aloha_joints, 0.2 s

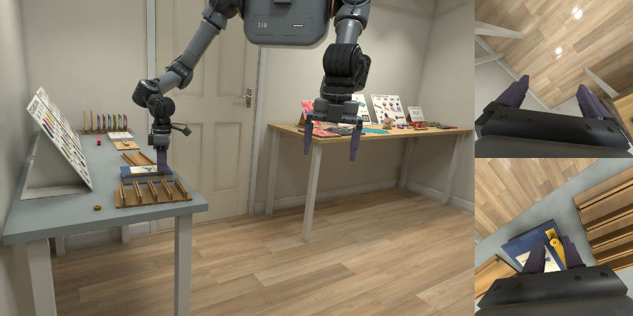R joints 6 30 -13 82 -76 -58 149, 384 -326 57, 0 0 -100, 90 44 0, 36. L joints 26 -4 8 80 -27 -107 20, 565 234 227, 0 0 -100, 0 100 0, 94. Torso joints 698. Base. Camera 1318 238 397, -92 -28 -27, -31 95 6
[0.451, -0.074, 0.146, 1.395, -0.464, -1.864, 0.346, 1.00, 0.105, 0.528, -0.229, 1.434, -1.323, -1.018, 2.602, 0.38, 0.698, 0.000, 0.000, 0.000]

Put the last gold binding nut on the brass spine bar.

[0.451, -0.074, 0.146, 1.395, -0.464, -1.863, 0.346, 1.00, 0.110, 0.526, -0.213, 1.455, -1.384, -1.027, 2.651, 0.38, 0.698, 0.000, 0.000, 0.000]
